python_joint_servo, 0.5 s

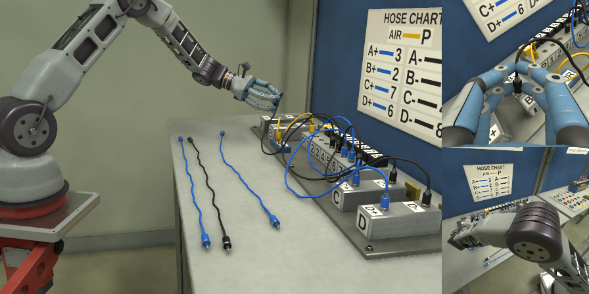R joints 31 42 90 -90 61 -123, 803 -551 142, -14 -93 -33, -92 24 -30, 0, tips 18 -6 148, 18 8 147, -18 16 147, -18 -9 147. Torso joints 330. Base. Camera -469 -620 402, 93 18 -32, 19 -98 0
arm.servo_j([0.538, 0.733, 1.578, -1.570, 1.064, -2.141])
arm.gripper.move(0.000)
arm.move_thumb(0.018, -0.006, 0.148)
arm.move_index(0.018, 0.008, 0.147)
arm.move_middle(-0.018, 0.016, 0.147)
arm.move_ring(-0.018, -0.009, 0.147)
torso.move(0.330)
base.move(0.000, 0.000, 0.000)

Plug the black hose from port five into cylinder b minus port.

arm.servo_j([0.652, 0.954, 1.429, -2.064, 1.111, -2.163])
arm.move_thumb(0.018, 0.009, 0.141)
arm.move_index(0.018, -0.012, 0.137)
arm.move_middle(-0.018, -0.004, 0.139)
arm.move_ring(-0.018, 0.011, 0.138)
